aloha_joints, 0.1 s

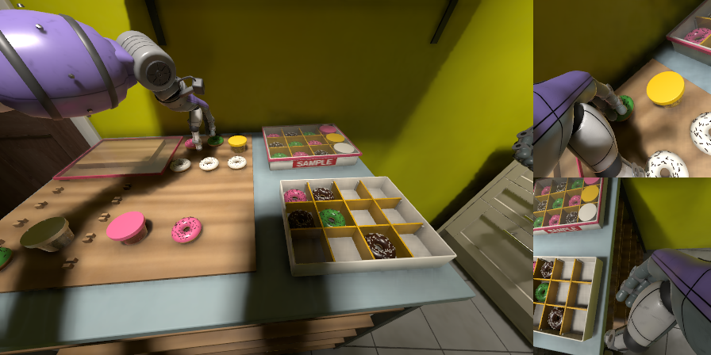R joints 132 84 -64 75 -63 111 -148, 411 -440 181, -41 68 -61, 81 -3 -59, 39, tips 15 20 124, 21 74 125, 4 74 125, -12 75 122. L joints 146 35 -105 81 83 -59 41, 689 139 80, -1 -1 -100, -99 17 1, 69, tips 15 -5 125, 24 -89 125, 6 -89 125, -10 -40 66. Torso joints 233. Base. Camera 221 -6 323, 76 -5 -65, -7 -100 0
[2.541, 0.615, -1.826, 1.407, 1.441, -1.023, 0.709, 0.72, 0.015, -0.005, 0.125, 0.024, -0.089, 0.125, 0.006, -0.089, 0.125, -0.010, -0.040, 0.066, 2.307, 1.471, -1.124, 1.306, -1.093, 1.938, -2.591, 0.41, 0.015, 0.020, 0.124, 0.021, 0.074, 0.125, 0.004, 0.074, 0.125, -0.012, 0.075, 0.122, 0.233, 0.000, 0.000, 0.000]

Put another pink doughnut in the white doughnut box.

[2.512, 0.581, -1.817, 1.260, 1.442, -1.022, 0.667, 0.72, 0.015, -0.005, 0.125, 0.024, -0.088, 0.125, 0.006, -0.088, 0.125, -0.010, -0.040, 0.066, 2.307, 1.471, -1.124, 1.306, -1.093, 1.939, -2.590, 0.41, 0.015, 0.020, 0.125, 0.021, 0.074, 0.125, 0.004, 0.074, 0.125, -0.012, 0.075, 0.122, 0.233, 0.000, 0.000, 0.000]
